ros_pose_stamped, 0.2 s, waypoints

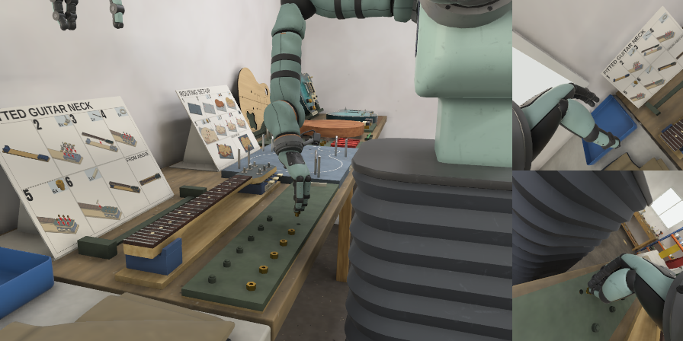R 278 -70 41, 0 0 -100, -49 87 0, 0, tips 11 35 103, 18 42 104, 3 48 105. L 501 255 389, 0 0 -100, -100 0 0, 70, tips 12 2 105, 18 -80 105, 3 -81 105. Base. Camera 77 774 329, 32 -92 -24, -94 -33 0
right_pose: {position: {x: 0.2784, y: -0.0702, z: 0.0413}, orientation: {x: -0.255, y: 0.967, z: -0.002, w: 0.002}}
right_gripper: {position: 0.0000}
right_thumb: {thumb_x: 0.0114, thumb_y: 0.0355, thumb_z: 0.1026}
right_index: {index_x: 0.0180, index_y: 0.0417, index_z: 0.1043}
right_middle: {middle_x: 0.0034, middle_y: 0.0482, middle_z: 0.1053}
left_pose: {position: {x: 0.5010, y: 0.2553, z: 0.3888}, orientation: {x: -0.706, y: 0.708, z: -0.002, w: 0.001}}
left_gripper: {position: 0.0698}
left_thumb: {thumb_x: 0.0122, thumb_y: 0.0020, thumb_z: 0.1047}
left_index: {index_x: 0.0175, index_y: -0.0802, index_z: 0.1053}
left_middle: {middle_x: 0.0034, middle_y: -0.0806, middle_z: 0.1054}
base: {forward: 0.0000, left: 0.0000, turn_left: 0.000}

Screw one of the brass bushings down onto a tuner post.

right_pose: {position: {x: 0.2782, y: -0.0706, z: 0.0405}, orientation: {x: -0.255, y: 0.967, z: 0.000, w: -0.001}}
right_thumb: {thumb_x: 0.0157, thumb_y: 0.0558, thumb_z: 0.0919}
right_index: {index_x: 0.0167, index_y: 0.0329, index_z: 0.1002}
right_middle: {middle_x: 0.0041, middle_y: 0.0360, middle_z: 0.0989}
left_pose: {position: {x: 0.5011, y: 0.2553, z: 0.3888}, orientation: {x: -0.706, y: 0.708, z: -0.002, w: 0.001}}
left_thumb: {thumb_x: 0.0123, thumb_y: 0.0020, thumb_z: 0.1048}
left_index: {index_x: 0.0175, index_y: -0.0803, index_z: 0.1053}
left_middle: {middle_x: 0.0034, middle_y: -0.0808, middle_z: 0.1054}
base: {forward: 0.0001, left: 0.0000, turn_left: 0.000}
